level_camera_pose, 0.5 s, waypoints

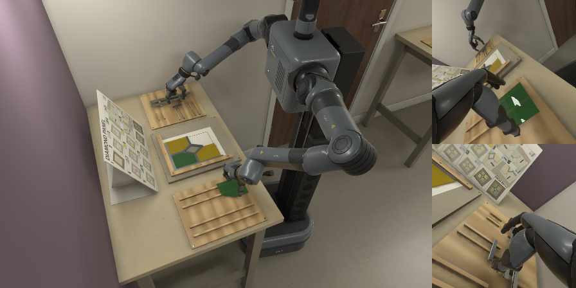R -208 1004 1256, -1 100 -1, -93 -2 -37, 41, tips 17 7 124, 27 86 125, 6 44 75, -13 40 66. L 74 1009 731, -10 99 -1, 38 3 -93, 95, tips 16 9 123, 29 -101 125, 6 -103 125, -13 -40 66. Base. Camera 1061, 0 73 68, 100 0 0
R448751564499600499407498463041t500500500i500500500m500500500r500500500 L518752433490599499538503407095t500500500i500500500m500500500r500500500 B500500500

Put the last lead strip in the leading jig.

R448760564499600499407498463042t500499500 Lt500500501i500498499r500500499
